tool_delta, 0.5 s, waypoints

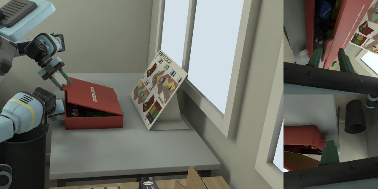R -321 631 1320, 0 69 73, -95 22 -21, 0. L -310 550 1501, 68 71 -16, 73 -66 16, 38. Base. Camera 1533, 3 36 93, 100 -7 0

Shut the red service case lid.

R500500500500500500502 L506466524496503502499 B500500500
